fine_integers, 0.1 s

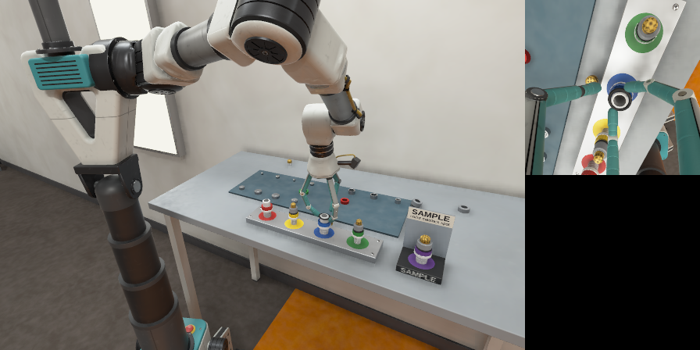R 100 -580 81, 13 -8 -99, -80 58 -15, 37, tips 0 -25 199, 22 13 200, -21 13 199. Base. Camera -648 -550 561, 89 18 -42, 16 -98 -8
9984,-57971,8096,-13958,27179,-1968,3722,0,-2463,19926,2223,1283,20012,-2114,1284,19872,0,0,0

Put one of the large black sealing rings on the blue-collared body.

9967,-57933,7645,-13965,27185,-1976,2188,0,-2445,19949,1682,1242,19851,-1701,1182,19859,3,10,2
